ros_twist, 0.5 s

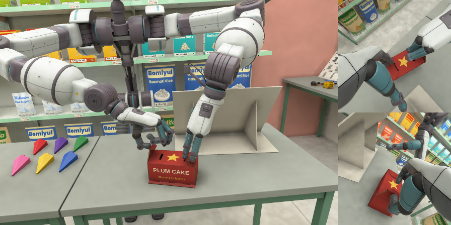R 654 155 107, 6 23 -97, 26 93 24, 22, tips 24 29 134, 25 88 135, 9 54 93. L 657 280 138, -57 -7 -82, -77 38 51, 119, tips 21 14 152, 30 -130 153, 6 -130 155. Base. Camera 1286 174 463, -94 4 -34, 7 100 -6

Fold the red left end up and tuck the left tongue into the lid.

right_twist: {linear: {x: 0.007, y: 0.018, z: -0.013}, angular: {x: -0.12, y: 0.03, z: 0.00}}
right_gripper: {position: 0.021}
right_thumb: {thumb_x: 0.000, thumb_y: 0.000, thumb_z: 0.000}
right_index: {index_x: 0.000, index_y: 0.000, index_z: 0.000}
right_middle: {middle_x: 0.000, middle_y: 0.000, middle_z: 0.000}
left_twist: {linear: {x: -0.001, y: 0.000, z: 0.000}, angular: {x: 0.00, y: 0.00, z: 0.00}}
left_gripper: {position: 0.119}
left_thumb: {thumb_x: 0.000, thumb_y: 0.000, thumb_z: 0.000}
left_index: {index_x: 0.000, index_y: 0.000, index_z: 0.000}
left_middle: {middle_x: 0.000, middle_y: 0.000, middle_z: 0.000}
cmd_vel: {linear: {x: 0.000, y: 0.000}, angular: {z: 0.000}}
